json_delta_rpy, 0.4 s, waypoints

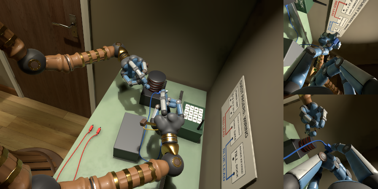R 745 -239 256, 43 88 21, 78 -48 40, 0, tips 0 34 114, 15 0 180, 0 -7 140, -17 0 181. L 717 -131 242, 2 -100 1, 88 2 47, 0, tips 0 -35 115, 22 0 179, 0 7 139, -22 0 179. Base. Camera 317 -643 832, 42 55 -72, 86 -49 13

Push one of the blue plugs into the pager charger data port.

{"right": {"position": {"x": -0.2, "y": 0.1, "z": 0.2}, "thumb": {"thumb_x": 0.0, "thumb_y": -1.0, "thumb_z": 4.7}, "index": {"index_x": -11.0, "index_y": -0.2, "index_z": -5.4}, "middle": {"middle_x": 0.0, "middle_y": -5.7, "middle_z": -9.5}, "ring": {"ring_x": 12.0, "ring_y": -0.1, "ring_z": -6.0}}, "left": {"position": {"x": 2.6, "y": -11.8, "z": 1.1}, "rotation": {"roll": 0.4, "pitch": -0.6, "yaw": 0.0}, "thumb": {"thumb_x": 0.0, "thumb_y": 0.7, "thumb_z": 6.4}, "index": {"index_x": -0.1, "index_y": 0.0, "index_z": 0.0}, "middle": {"middle_x": 0.0, "middle_y": 5.8, "middle_z": -9.1}, "ring": {"ring_x": 0.1, "ring_y": 0.0, "ring_z": 0.0}}}
